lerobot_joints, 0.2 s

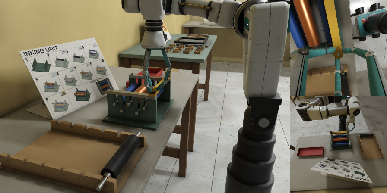R joints 104 27 -90 117 -81 90 133, 375 3 153, 0 0 -100, -72 69 0, 21, tips 0 -16 198, 11 11 199, -18 7 199. Torso joints 280. Camera 179 836 457, 24 -90 -37, -97 -26 0
{"j1.pos": 104.1, "j2.pos": 27.3, "j3.pos": -90.2, "j4.pos": 116.6, "j5.pos": -81.5, "j6.pos": 90.0, "j7.pos": 133.0, "grip.pos": 12, "thumb_x.pos": 0.0, "thumb_y.pos": -16.3, "thumb_z.pos": 197.8, "index_x.pos": 11.0, "index_y.pos": 11.0, "index_z.pos": 198.7, "middle_x.pos": -18.1, "middle_y.pos": 7.0, "middle_z.pos": 199.1, "t1.pos": 280.1}

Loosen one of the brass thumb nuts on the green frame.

{"j1.pos": 103.6, "j2.pos": 26.9, "j3.pos": -89.5, "j4.pos": 116.6, "j5.pos": -82.2, "j6.pos": 90.9, "j7.pos": 112.5, "grip.pos": 33, "thumb_x.pos": 0.0, "thumb_y.pos": 24.4, "thumb_z.pos": 177.9, "index_x.pos": -34.0, "index_y.pos": -22.8, "index_z.pos": 167.7, "middle_x.pos": 36.0, "middle_y.pos": -19.9, "middle_z.pos": 167.1, "t1.pos": 281.2}
